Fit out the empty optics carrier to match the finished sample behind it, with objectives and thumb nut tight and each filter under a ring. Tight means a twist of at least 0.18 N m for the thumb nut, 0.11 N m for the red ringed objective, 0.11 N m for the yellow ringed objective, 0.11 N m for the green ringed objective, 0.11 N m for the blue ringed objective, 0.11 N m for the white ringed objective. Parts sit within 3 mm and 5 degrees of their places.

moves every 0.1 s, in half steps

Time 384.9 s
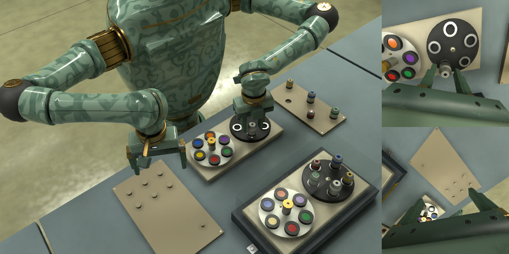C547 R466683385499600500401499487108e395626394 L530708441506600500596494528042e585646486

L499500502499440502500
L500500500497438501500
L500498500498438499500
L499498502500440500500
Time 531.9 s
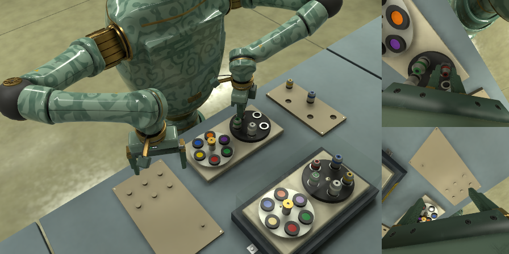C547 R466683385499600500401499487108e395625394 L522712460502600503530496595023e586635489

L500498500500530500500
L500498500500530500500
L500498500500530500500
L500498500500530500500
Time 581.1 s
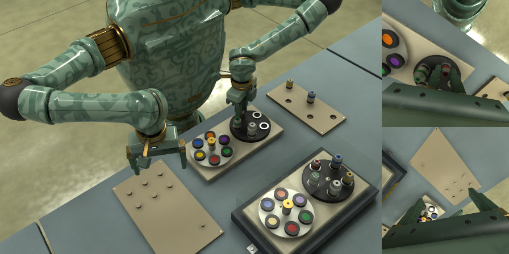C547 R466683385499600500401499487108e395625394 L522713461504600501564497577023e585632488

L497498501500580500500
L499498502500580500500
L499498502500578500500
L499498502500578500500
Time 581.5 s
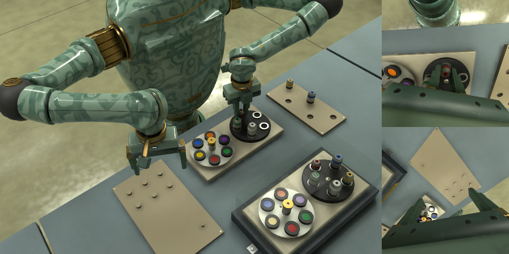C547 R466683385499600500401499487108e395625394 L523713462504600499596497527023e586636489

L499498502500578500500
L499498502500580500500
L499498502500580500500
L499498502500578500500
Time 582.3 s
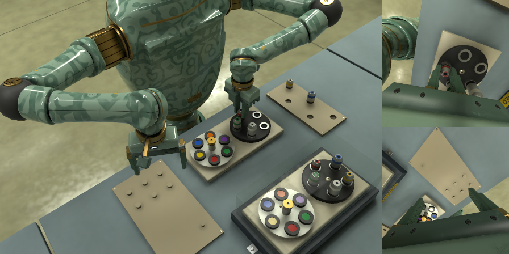C547 R466683385499600500401499487108e395625394 L526713462500600496560497420023e588644491

L499498502500578500500
L499498502500564500500
L499498502500532500500
L499498502500508500500
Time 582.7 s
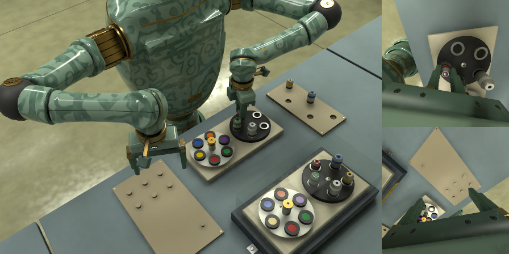C547 R466683385499600500401499487108e395625394 L527713461499600496528497404023e588647492

hold
hold
L499500502500500500514
L499500502500500500513
hold
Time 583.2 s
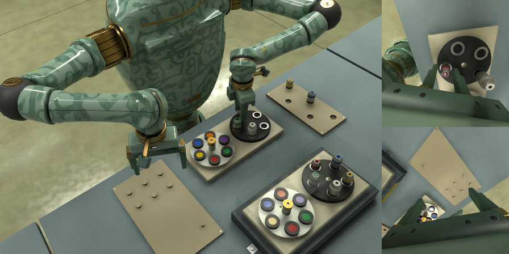C547 R466683385499600500401499487108e395625394 L527713461499600496527497404036e588647492

L500498500
hold
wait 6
L500500500500488500500
L500500500500464500500
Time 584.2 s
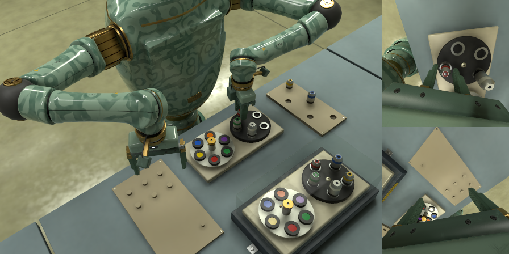C547 R466683385499600500401499487108e395625394 L527713461499600496531497405036e588647492

L500498500500446500500
L499498502500440500500
L501500503500438500500
L501500503500438500500
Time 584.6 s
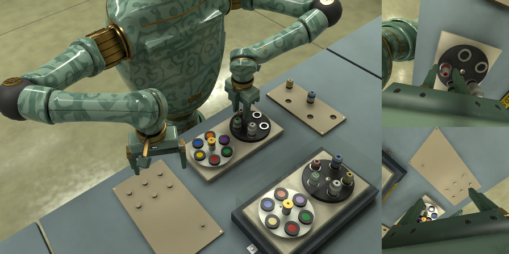C547 R466683385499600500401499487108e395625394 L526713462501600496568497427036e588644491

L500498500500438500500
L500498500500440500500
L500498500498440499500
L499500502500440500500
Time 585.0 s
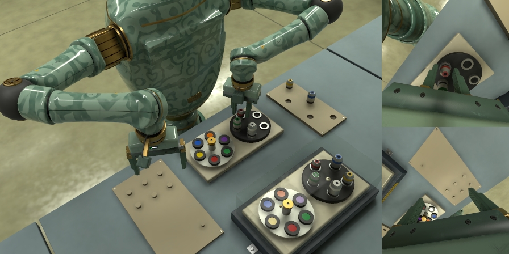C547 R466683385499600500401499487108e395625394 L525713462502600497594497465036e588641491

L499500502500438500500
L500498500500438500500
L500498500500440500500
L500500500500440500500
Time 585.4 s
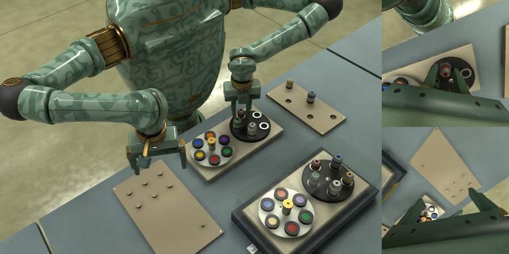C547 R466683385499600500401499487108e395625394 L524713462503600498599497511036e587637490

L500500500500440500500
L500500500500438500500
L500498500500438500500
L500498500500440500500
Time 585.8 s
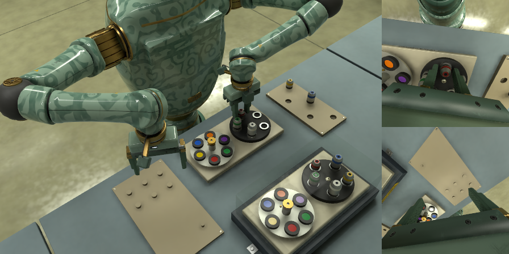C547 R466683385499600500401499487108e395625394 L523713461504600500584497555036e586634489

L499500502500440500500
L499500502500438500500
L499498502500438500500
L499498502500440500500
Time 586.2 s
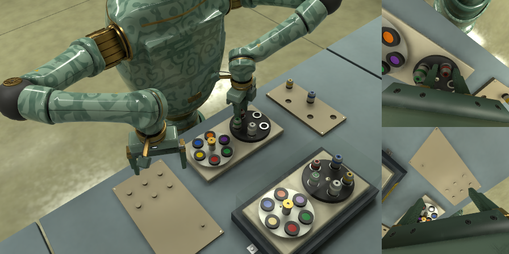C547 R466683385499600500401499487108e395625394 L522713460503600501550497586036e584631488

L502498501500440500500
L500500500500440500500
L499500502500440500500
L499498502500438500500
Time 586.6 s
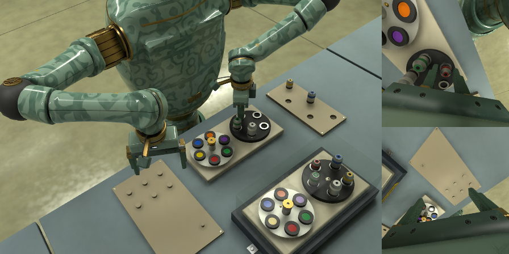C547 R466683385499600500401499487108e395625394 L522713459502600502507497600036e583628487

L501498503500438500500
L502500501500450500500
L499500502500476500500
L499498502500494500500
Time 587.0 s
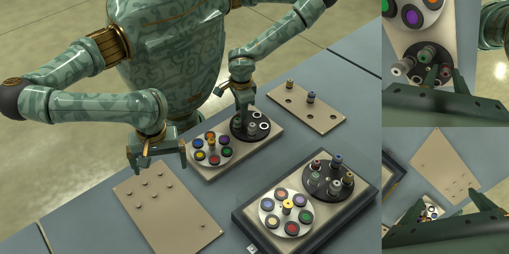C547 R466683385499600500401499487108e395625394 L522713458501600503472497596036e581626486

hold
L500500500
hold
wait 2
L499498502500500500493
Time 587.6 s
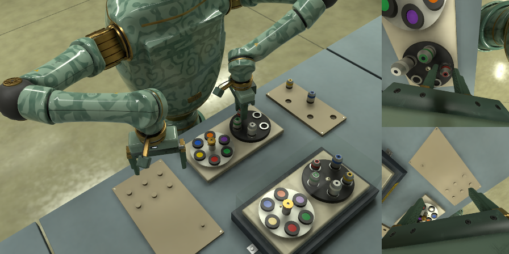C547 R466683385499600500401499487108e395625394 L522713458501600503472497596036e581626486

hold
hold
L500500500500500500493
hold
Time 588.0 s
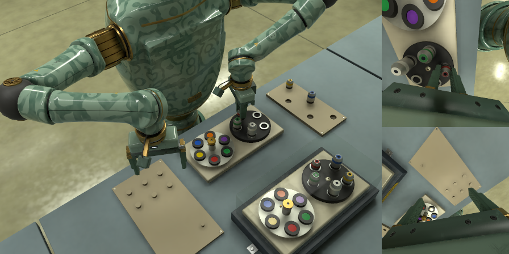C547 R466683385499600500401499487108e395625394 L522713458501600503472497596023e581625486

L500500500500500500493
hold
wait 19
L499500502500516500500
L499500502500548500500
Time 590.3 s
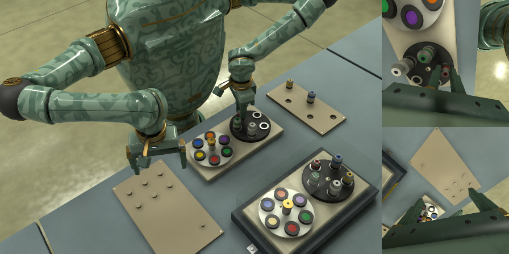C547 R466683385499600500401499487108e395625394 L522713458501600503477497597023e582626486

L500500500500570500500
L500500500500578500500
L500500500500578500500
L500500500500578500500
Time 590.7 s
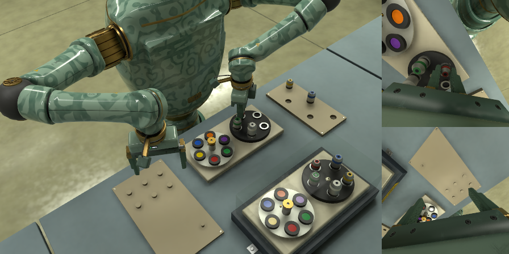C547 R466683385499600500401499487108e395625394 L522713460503600502532497595023e584630488

L499500502500580500500
L499500502500578500500
L499500502500578500500
L499500502500580500500
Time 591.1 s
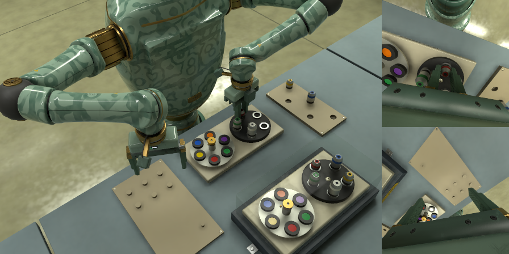C547 R466683385499600500401499487108e395625394 L523713461504600500580497561023e585634489

L499500502500580500500
L500500500500578500500
L500498500500578500500
L500498500498580499500
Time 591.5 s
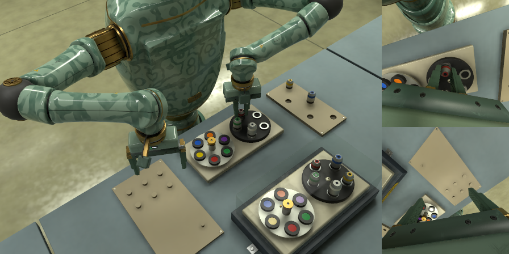C547 R466683385499600500401499487108e395625394 L524713462503600498600497505023e587638490

L500498500498578499500
L499498502500578500500
L499500502500578500500
L499500502500580500500
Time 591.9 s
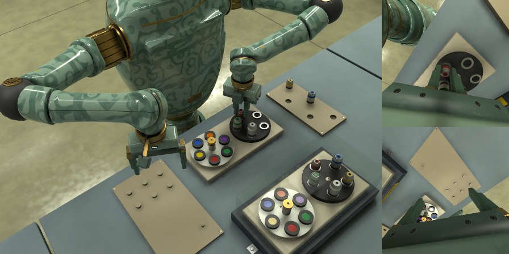C547 R466683385499600500401499487108e395625394 L525713462501600496585497448023e588641491

L499498502500580500500
L499498502500578500500
L500500500500578500500
L500498500500564500500
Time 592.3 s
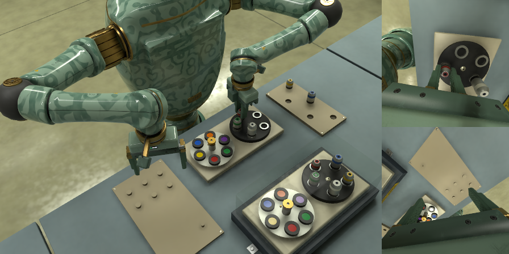C547 R466683385499600500401499487108e395625394 L527713461499600496541497409023e588645492

L500498500500534500500
hold
hold
L500498500500500500515
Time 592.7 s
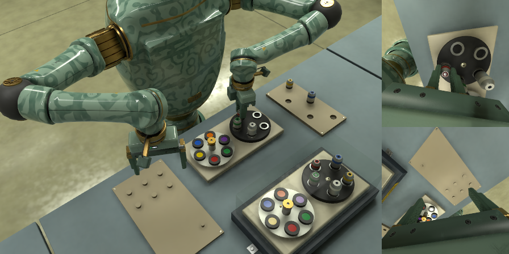C547 R466683385499600500401499487108e395625394 L527713461499600497527497404023e588646492

L500498500500500500513
L499500502
L499500502
hold
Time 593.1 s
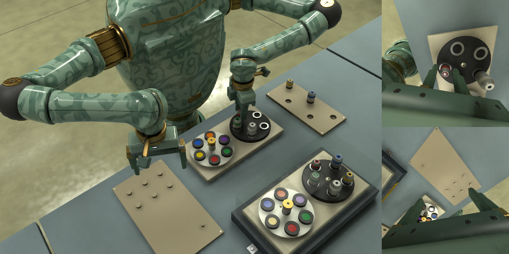C547 R466683385499600500401499487108e395625394 L527713461499600497527497404036e588646492

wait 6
L499500502500500500493
hold
L500500500500500500493
L500498500
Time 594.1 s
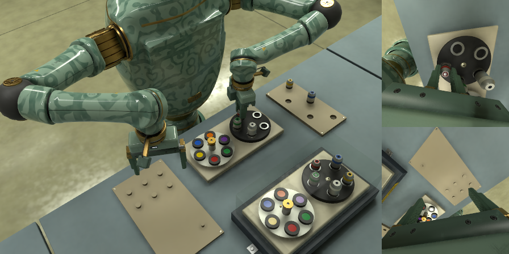C547 R466683385499600500401499487108e395625394 L527713461499600497527497404024e588646492

L500498500498500499493
hold
hold
hold
L500498500500500500493
L500498500500500500504
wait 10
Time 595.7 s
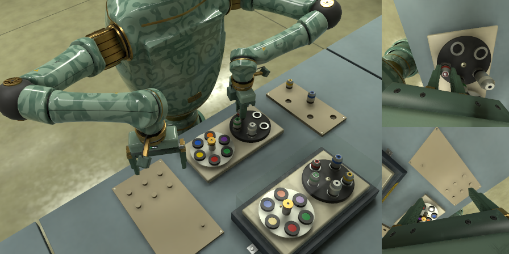C547 R466683385499600500401499487108e395625394 L527713461499600496527497404023e588646492

L500500500500500500515
L500500500500500500513
hold
hold
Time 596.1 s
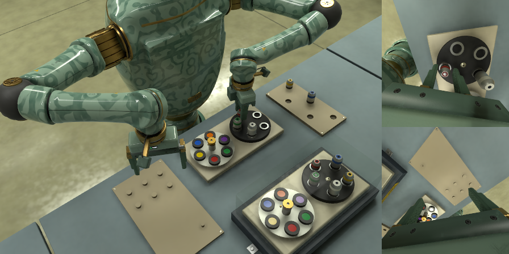C547 R466683385499600500401499487108e395625394 L527713461499600496527497404036e588646492

hold
L499498502
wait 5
L499500502500488500500
L499500502500464500500
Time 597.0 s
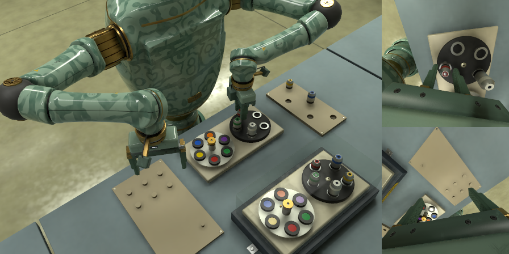C547 R466683385499600500401499487108e395625394 L527713461499600496531497405036e588646492

L500500500500446500500
L500500500500440500500
L499498502500438500500
L499498502500438500500
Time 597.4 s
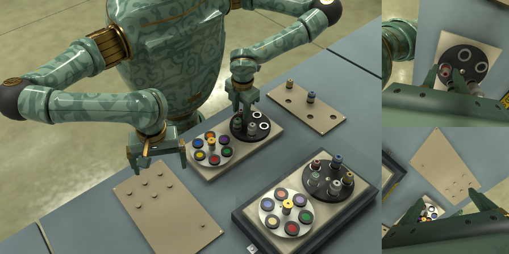C547 R466683385499600500401499487108e395625394 L526713462500600496568497427036e588643491

L501500503503438499500
L500498500503440499500
L500498500500440500500
L500500500500438500500
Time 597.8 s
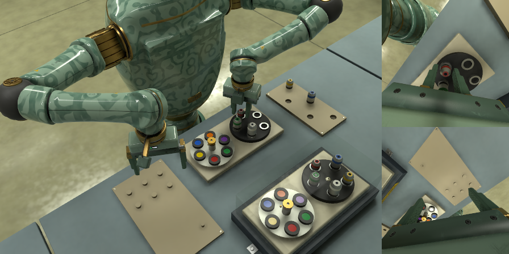C547 R466683385499600500401499487108e395625394 L525713462502600498594498465036e587640490

L500500500500438500500
L499498502500440500500
L499498502501440498500
L500498500501440498500
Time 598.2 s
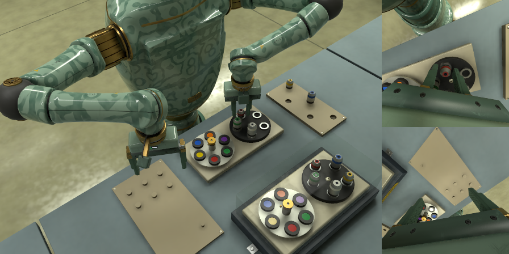C547 R466683385499600500401499487108e395625394 L523713462503600499599497510036e586637490

L500500500502438501500
L500500500502438501500
L500498500500440500500
L499498502500440500500
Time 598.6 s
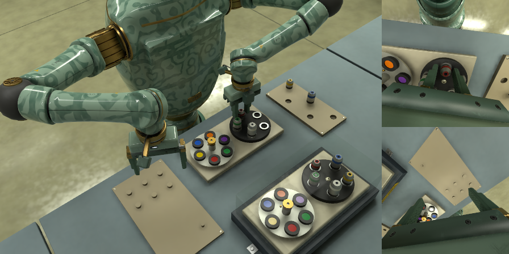C547 R466683385499600500401499487108e395625394 L523713461502600501584497554036e586634489

L499500502501440498500
L499500502501440498500
L499500502500438500500
L499498502500438500500
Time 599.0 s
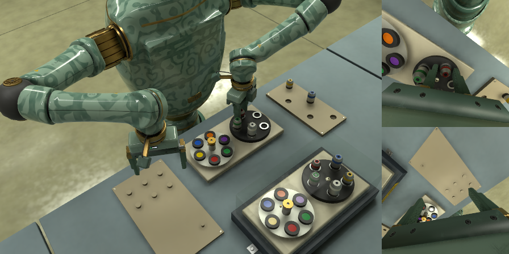C547 R466683385499600500401499487108e395625394 L522713460502600503551497586036e584631488

L500498500502440501500
L502500501502440501500
L502500501500438500500
L499498502501438498500
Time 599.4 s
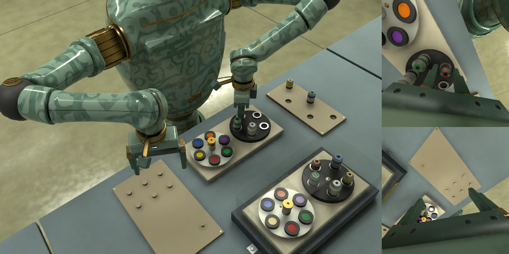C547 R466683385499600500401499487108e395625394 L522713459500600504507496600036e583628488

L499498502501440498500
L498498499500452500500
L500500500500474500500
hold
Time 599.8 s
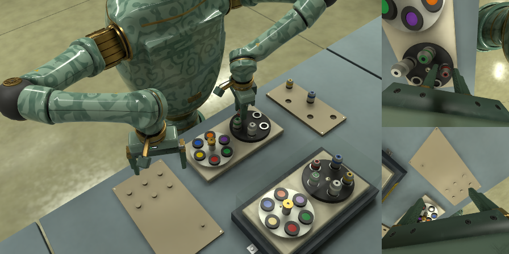C547 R466683385499600500401499487108e395625394 L522713458499600504473496596036e582625487

hold
hold
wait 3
L499498502500500500493
hold
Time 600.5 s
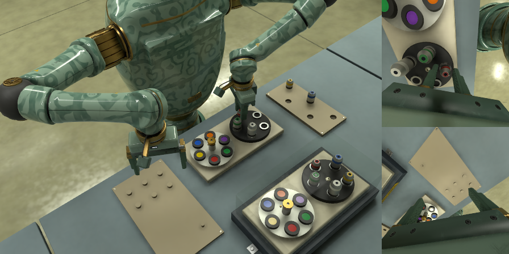C547 R466683385499600500401499487108e395625394 L522713458499600504473496596034e582625487

hold
L500500500500500500493
hold
L500500500500500500493
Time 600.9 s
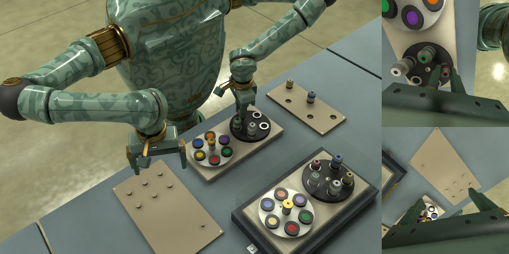C547 R466683385499600500401499487108e395625394 L522713458499600504473496596023e582625487

hold
hold
hold
hold
hold
L499500502
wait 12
L500498500
hold
hold
L500498500500506500500
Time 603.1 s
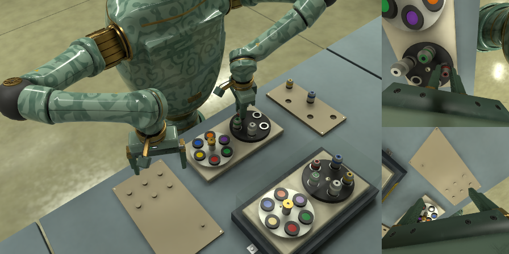C547 R466683385499600500401499487108e395625394 L522713458499600504473496596023e582625487

L500498500500518500500
L500498500500528500500
L500498500500532500500
L500498500499530502500
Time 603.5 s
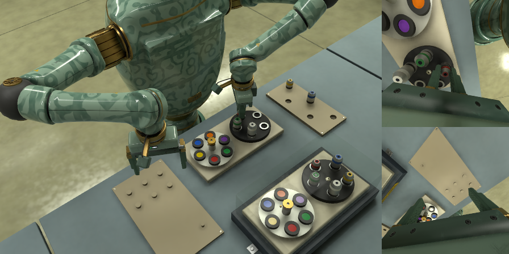C547 R466683385499600500401499487108e395625394 L522713459500600504493496600023e582626487

L500498500499530502500
L500500500500530500500
L499500502500530500500
L500500500498532499500
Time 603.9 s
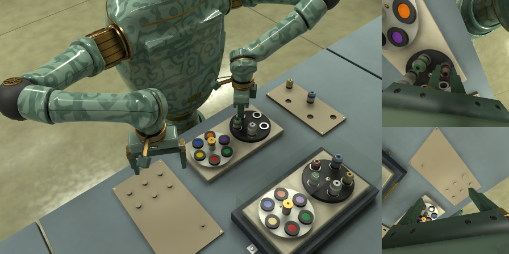C547 R466683385499600500401499487108e395625394 L522713459500600504516496599022e583628488

L499498502500532500500
L499498502500530500500
L499498502499530502500
L499498502499530502500
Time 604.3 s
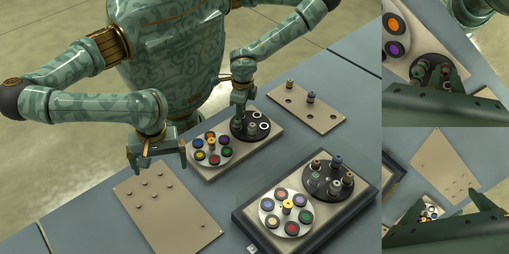C547 R466683385499600500401499487108e395625394 L522713460501600504539496592023e584629488

L500498500498530499500
L500498500498530499500
L500498500499530502500
L500498500499530502500
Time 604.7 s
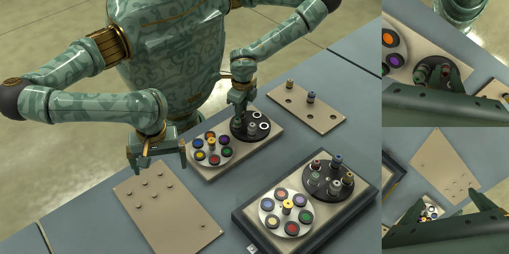C547 R466683385499600500401499487108e395625394 L522713461502600503559497581023e585631488

L500498500498530499500
L500498500498524499500
L500498500497514501500
hold
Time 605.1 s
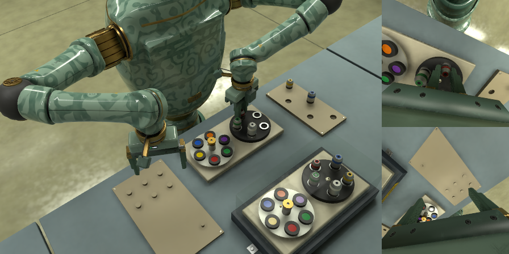C547 R466683385499600500401499487108e395625394 L522713461502600502570497571023e585632489

L500498500500500500500
hold
hold
L500500500500514500500
L500500500500542500500
